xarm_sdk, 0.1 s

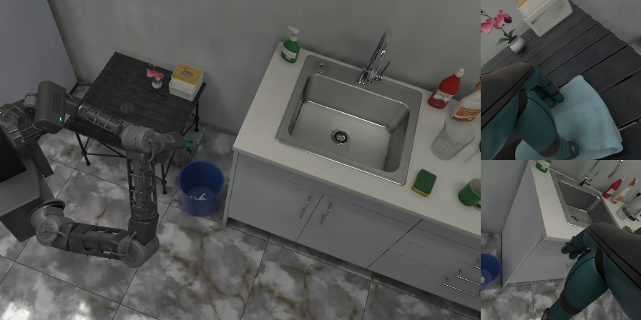R 460 -297 1133, 0 0 -100, 100 0 0, 96, tips 15 -12 123, 21 106 124, 4 106 125, -13 107 122. L 584 214 452, 0 1 -100, -78 -62 -1, 63, tips 15 -9 124, 21 -87 125, 4 -87 125, -12 -86 121. Base. Camera 100 -980 2419, 36 36 -86, 81 -57 10
right.set_servo_cartesian([459.7, -296.9, 1132.8, 180.0, 0.0, 90.0])
right.set_gripper_position(850)
right.move_thumb(14.9, -12.0, 123.1)
right.move_index(21.1, 105.6, 124.2)
right.move_middle(3.9, 106.2, 125.3)
right.move_ring(-12.6, 106.7, 121.6)
left.set_servo_cartesian([584.0, 213.6, 451.6, -179.7, 0.2, -51.6])
left.set_gripper_position(557)
left.move_thumb(14.9, -9.3, 124.4)
left.move_index(20.7, -87.2, 125.3)
left.move_middle(4.0, -87.2, 124.7)
left.move_ring(-12.3, -86.1, 121.5)
base.move(0.0, 0.0, 0.0)

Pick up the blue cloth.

right.set_servo_cartesian([458.9, -297.1, 1132.6, 180.0, 0.0, 90.0])
left.set_servo_cartesian([579.7, 213.9, 447.8, -180.1, 0.3, -51.6])
left.set_gripper_position(143)
left.move_thumb(17.9, -44.3, 117.4)
left.move_index(20.6, -66.2, 123.3)
left.move_middle(4.0, -75.2, 123.8)
left.move_ring(-12.4, -81.2, 121.5)
base.move(0.1, -0.2, 0.0)
